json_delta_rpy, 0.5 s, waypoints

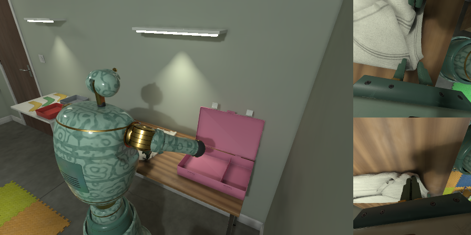R 332 -62 42, 10 31 -95, -99 -6 -12, 2. L 304 65 16, 9 -31 -95, -100 -6 -8, 30. Base. Camera -479 -711 877, 78 42 -47, 48 -88 1

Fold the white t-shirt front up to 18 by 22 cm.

{"right": {"position": {"x": 0.4, "y": 0.1, "z": -0.3}, "grip": 0.01}, "left": {"position": {"x": 8.3, "y": 1.3, "z": -5.0}, "rotation": {"roll": -0.1, "pitch": 0.5, "yaw": 0.0}, "grip": 0.09}, "base": {"forward": -0.1, "left": 0.0, "turn_left": 0.0}}
